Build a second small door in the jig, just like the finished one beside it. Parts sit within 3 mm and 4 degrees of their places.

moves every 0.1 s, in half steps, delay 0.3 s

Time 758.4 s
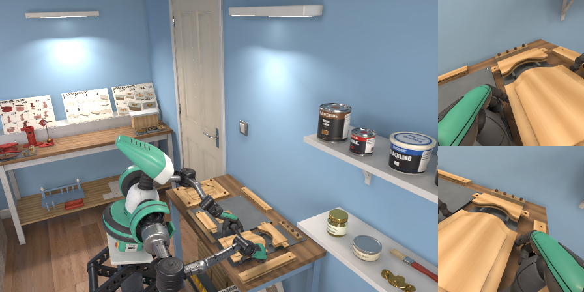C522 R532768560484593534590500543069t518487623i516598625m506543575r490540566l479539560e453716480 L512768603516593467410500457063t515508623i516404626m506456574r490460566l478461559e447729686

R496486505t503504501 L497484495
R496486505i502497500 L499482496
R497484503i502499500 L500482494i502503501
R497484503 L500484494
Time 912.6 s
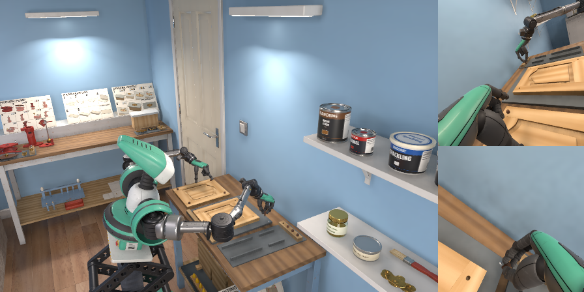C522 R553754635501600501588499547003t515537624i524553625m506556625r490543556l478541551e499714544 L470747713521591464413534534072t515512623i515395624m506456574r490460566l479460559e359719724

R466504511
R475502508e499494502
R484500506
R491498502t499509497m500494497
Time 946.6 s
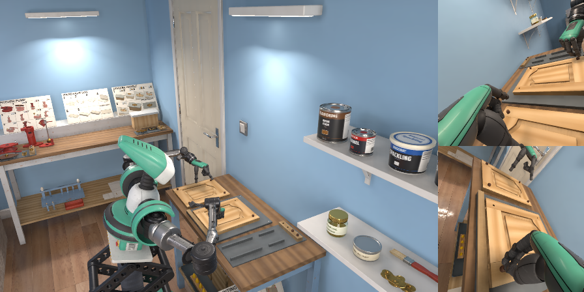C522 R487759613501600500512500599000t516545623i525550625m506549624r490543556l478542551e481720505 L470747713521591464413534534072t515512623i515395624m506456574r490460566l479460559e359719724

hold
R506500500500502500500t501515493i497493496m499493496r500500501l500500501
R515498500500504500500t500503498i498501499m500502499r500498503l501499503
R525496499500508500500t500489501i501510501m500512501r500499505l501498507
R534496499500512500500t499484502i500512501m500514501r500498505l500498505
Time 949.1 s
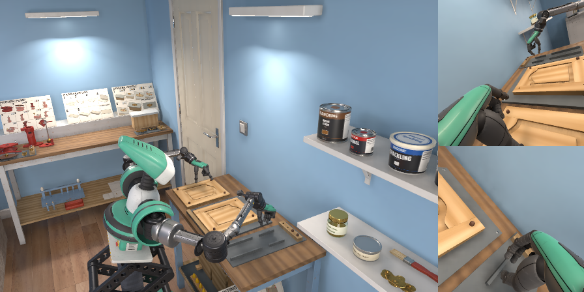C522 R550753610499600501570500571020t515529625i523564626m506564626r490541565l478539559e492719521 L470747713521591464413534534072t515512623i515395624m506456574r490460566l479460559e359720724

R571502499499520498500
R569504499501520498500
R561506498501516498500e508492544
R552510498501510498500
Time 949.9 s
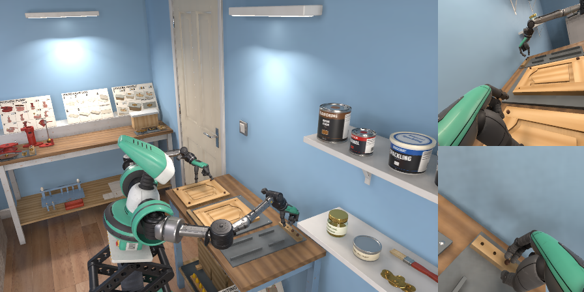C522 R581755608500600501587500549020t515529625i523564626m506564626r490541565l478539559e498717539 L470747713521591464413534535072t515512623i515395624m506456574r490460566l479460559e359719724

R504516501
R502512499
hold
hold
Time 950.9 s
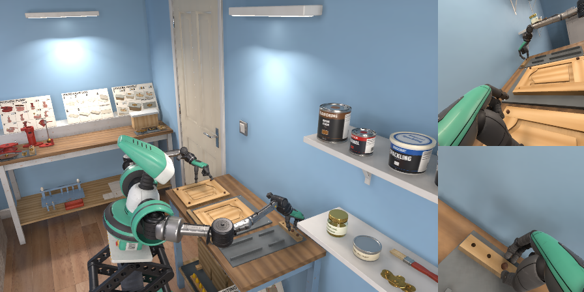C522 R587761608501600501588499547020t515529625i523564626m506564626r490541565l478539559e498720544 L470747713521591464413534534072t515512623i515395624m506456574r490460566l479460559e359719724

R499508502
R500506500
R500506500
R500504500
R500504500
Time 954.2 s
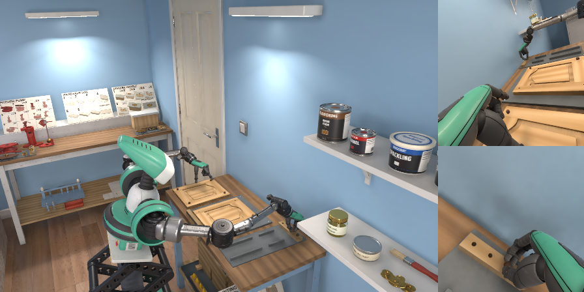C522 R587764608501600501588499547006t516537624i523559624m507557625r490541561l479539556e498721544 L470747713521591464413534534072t515512623i515395624m506456574r490460566l479460559e359719724

R498486499
R498484499
R500482500t498506498m499496498r499501499l500501499
R500480500
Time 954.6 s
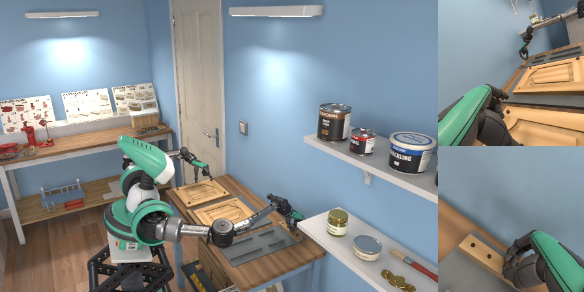C522 R587762608501600501588499547006t516537624i523558625m507557625r490541558l479540553e498721544 L470747713521591464413534534072t515512623i515395624m506456574r490460566l479460559e359719724

R500480500
R498482499
R495488503
R492492506
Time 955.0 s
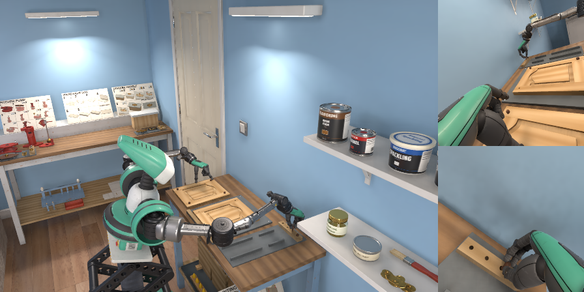C522 R587758608501600501588499547006t516537624i523558625m506557625r490542557l478541552e499719544 L470747713521591464413534534072t515512623i515395624m506456574r490460566l479460559e359719724

R485494515498498499500
R479492521
R471488529500496500500
R463486535
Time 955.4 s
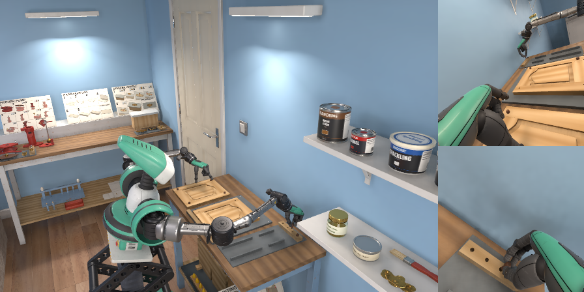C522 R586756609501600501588499547006t516537624i523558625m506557625r490542557l478541552e499718544 L470747713521591464413534534072t515512623i515395624m506456574r490460566l479460559e359719724

R457484542499496502500
R454482545499494502500
R453482549500494500500e500488506
R450484550500494500500
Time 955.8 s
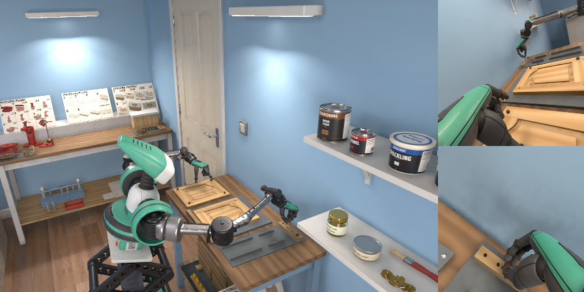C522 R579754616501600500587499549006t516537624i523558625m506557625r490542557l478541552e499718544 L470747713521591464413534534072t515512623i515395624m506456574r490460566l479460559e359719724

R448490552t498505499i500499499
R450496552500494500500
R450500550502494501500
R450500550501494502500
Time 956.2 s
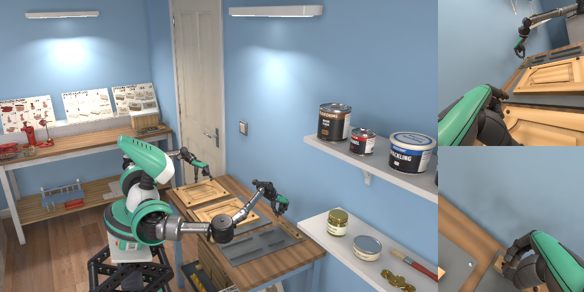C522 R569750627501600500585499553006t515537624i523558625m506557625r490542557l478541552e499716545 L470747713521591464413534534072t515512623i515395624m506456574r490460566l479460559e359719724

R450500550499494502500
R450500550500494500500e500492521
R449502550500494500500
R449500548500494500500
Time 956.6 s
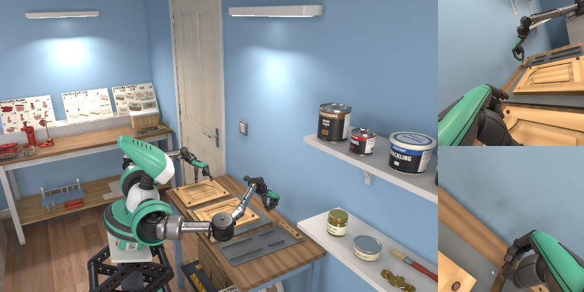C522 R560750637500600501583499556006t515537624i523558624m506557625r490542557l478541552e499716549 L470747713521591464413534534072t515512623i515395624m506456574r490460566l479460559e359719724

R449500550500494500500
R448498552500494500500
R450498552500494500500
R450500550500494500500
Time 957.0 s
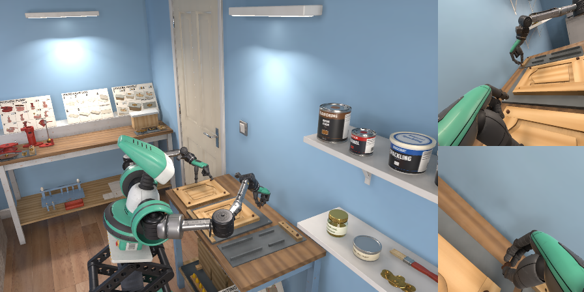C522 R548751649500600500580499560006t515537624i523558624m506557625r490542557l478541552e499716554 L470747713521591464413534534072t515512623i515395624m506456574r490460566l479460559e359719724

R449502550500494500500e495494534
R448502552500494500500
R449500550500494500500
R449504548500494500500
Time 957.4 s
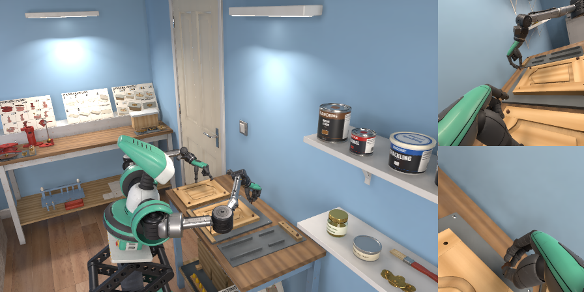C522 R537751660500600500577500564006t515537624i523558624m506557625r490542557l478541552e499716561 L470747713521591464413534534072t515512623i515395624m506456574r490460566l479460559e359719724

R454508545
R459510541502498501500
R466510534502498501500
R469510529500498500500e491496524
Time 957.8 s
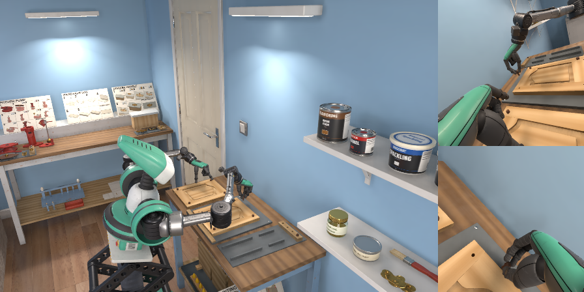C522 R527751672500600500574500567006t515537624i523558624m506557625r490542557l478541552e497715570 L470747713521591464413534534072t515512623i515395624m506456574r490460566l479460559e359719724

R475510524
R479506521
R483506516500498500500
R489504509
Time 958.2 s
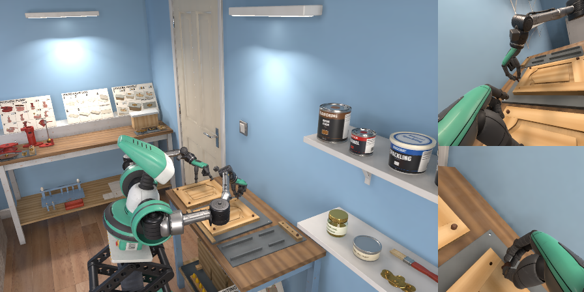C522 R520754679500600500573500568006t515537624i523558624m506557625r490542557l478541552e495716576 L470747713521591464413534534072t515512623i515395624m506456574r490460566l479460559e359719724

R495502505
hold
hold
R500502500502500499500
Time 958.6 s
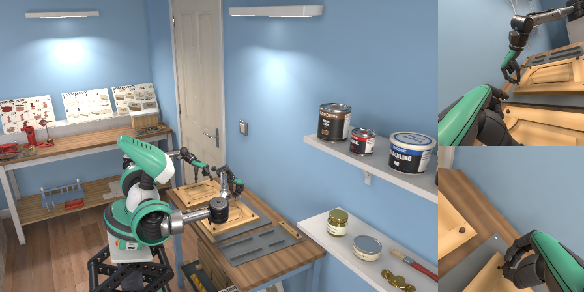C522 R517755682500600500573500568006t515537624i523558624m506557625r490542557l478541552e494716580 L470747713521591464413534534072t515512623i515395624m506456574r490460566l479460559e359719724

R500504500506500500500
R499508498506500500500
R499508498507500498500
R500506500507500498500
R500506500506500500500
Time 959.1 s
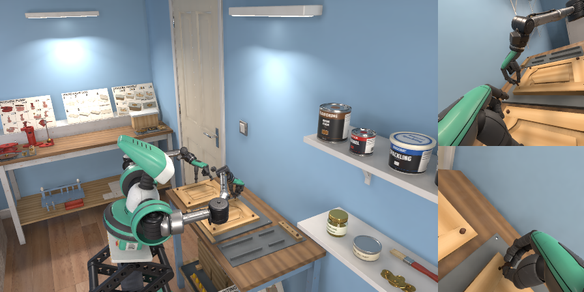C522 R517756682501600502573498569006t515537624i523558624m506557625r490542557l478541552e494716579 L470747713521591464413534534072t515512623i515395624m506456574r490460566l479460559e359719724

hold
hold
hold
hold
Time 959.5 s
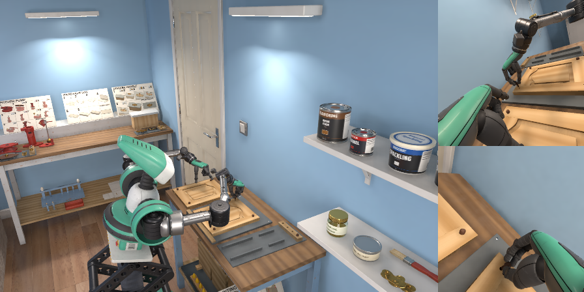C522 R517757682502600507573494568006t515537624i523558624m506557625r490542557l478541552e495718577 L470747713521591464413534534072t515512623i515395624m506456574r490460566l479460559e359719724

hold
R501500498
hold
R499504498
R498506499
R500506500
hold
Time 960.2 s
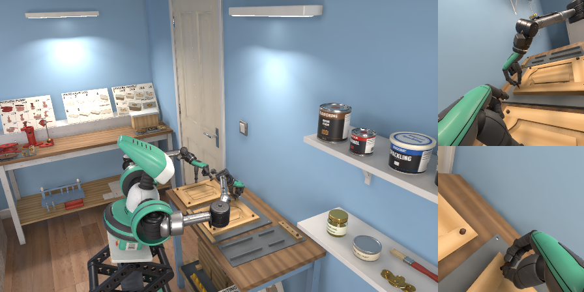C522 R517758682502600508573494568006t515537624i523558624m506557625r490542557l478541552e495719576 L470747713521591464413534534072t515512623i515395624m506456574r490460566l479460559e359719724

R500504500
R500504500
R500506500
R500506500
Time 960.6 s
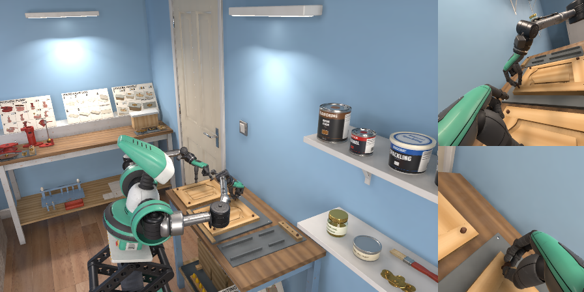C522 R517759682502600507573494568006t515537624i523558624m506557625r490542557l478541552e495719576 L470747713521591464413534534072t515512623i515395624m506456574r490460566l479460559e359719724

R501506498
R501508498
R500510500t499506498m500495498r500501499l500500499
R500498500t500508497i500498500
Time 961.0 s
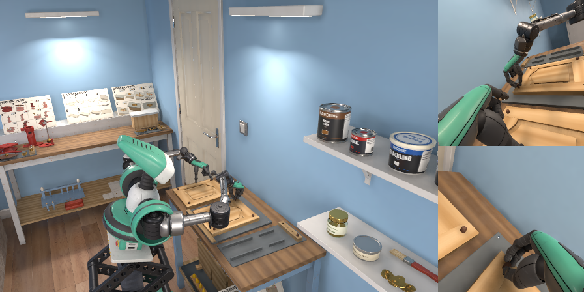C522 R517760682502600508573494568006t515537624i523558624m506557625r490542557l478541552e495720576 L470747713521591464413534534072t515512623i515395624m506456574r490460566l479460559e359719724

hold
hold
Rt500507498i499497499
hold
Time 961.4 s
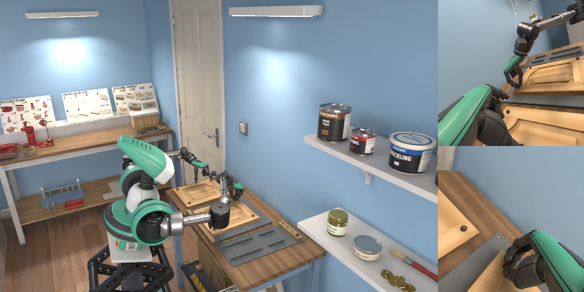C522 R517761682502600507573494568005t515537624i524558624m506557625r490543557l478541552e495720576 L470747713521591464413534534072t515512623i515395624m506456574r490460566l479460559e359719724

hold
R500500500
R500502500
R498506499t500508497m500495498
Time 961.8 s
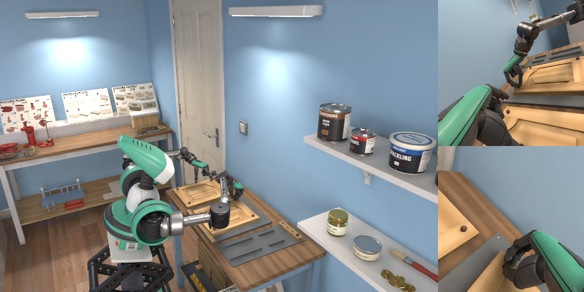C522 R517760682502600507573494568005t515537624i523558625m506557625r490543556l478541551e495720576 L470747713521591464413534534072t515512623i515395624m506456574r490460566l479460559e359719724

R498510499
Rt500509497i499497499m500494498
R500508500i499496499m500494497
hold
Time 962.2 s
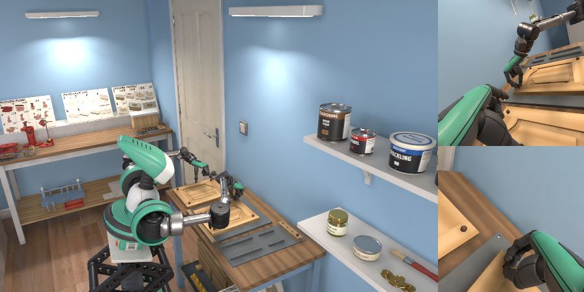C522 R517761682502600508573493568005t515538624i523558624m506556625r490543556l478541551e495720576 L470747713521591464413534534072t515512623i515395624m506456574r490460566l479460559e359719724

hold
R500504500
R500506500
hold
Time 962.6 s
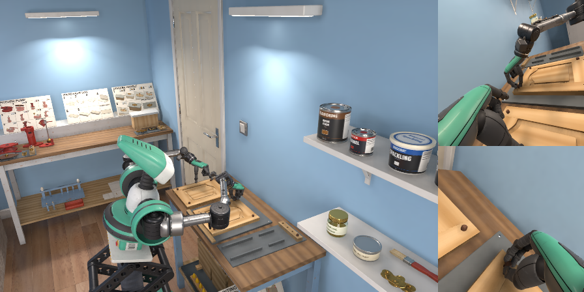C522 R517762682502600508573493568004t515537624i523558625m506556625r490543556l478541551e495721576 L470747713521591464413534534072t515512623i515395624m506456574r490460566l479460559e359719724

R500506500
hold
R500506500
hold
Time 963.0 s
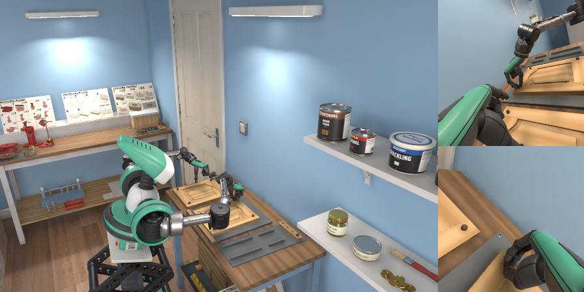C522 R517762682502600508573493568004t515537624i523557625m506556624r490543556l478541551e495721576 L470747713521591464413534534072t515512623i515395624m506456574r490460566l479460559e359719724

hold
R500504500t500507498i500498499m500497499
R500502500t500502500i500499500m500499500
R500496500t500499500i500501500m500501500
R500492500t500499500i500502500m500501500
R501486502496500501500t500498500i500502500m500502500
R501478502494500500500t500498500i500503500m500502500
